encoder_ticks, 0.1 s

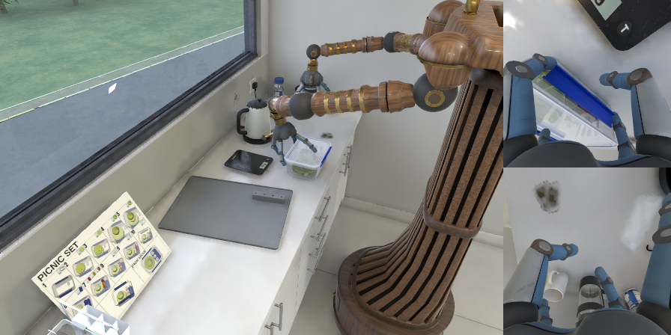R joints 67 77 -97 82 79 -81 49, 695 -539 168, -1 2 -100, 85 -53 -2, 53, tips 0 -37 179, 146 0 158, 0 36 179, -146 0 157. L joints 2 74 -107 58 100 -77 -126, 654 -87 58, -31 1 -95, 95 -1 -31, 164, tips 0 45 178, 86 1 179, 0 -139 161, -87 0 179. Torso joints 502. Base. Camera 151 1445 1102, 35 -74 -57, -91 -42 -2
2805,2929,940,2984,2952,1124,2610,53,0,-37,179,146,0,158,0,36,179,-146,0,157,2075,2890,825,2713,3190,1171,612,164,0,45,178,86,1,179,0,-139,161,-87,0,179,502,0,0,2048

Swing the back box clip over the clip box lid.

2805,2929,940,2984,2952,1124,2610,53,0,-37,179,146,0,158,0,36,179,-146,0,157,2070,2890,831,2697,3192,1166,603,164,0,45,177,71,-2,180,0,-139,161,-72,1,180,502,0,0,2048
